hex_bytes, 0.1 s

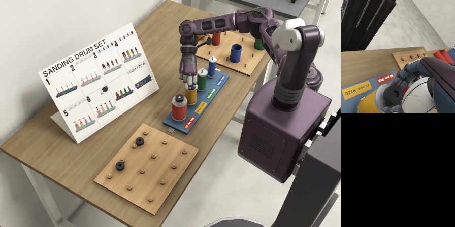R 76 986 1043, 0 100 -1, -2 -1 -100, 39, tips 13 14 104, 20 65 105, 5 65 105, -8 34 56, -18 33 50. Base. Camera 1107, 0 74 67, 100 0 0

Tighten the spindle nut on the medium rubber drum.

8008008008008008008B27FF8208007FF7E17FF8017DB800800800800800800800800800800
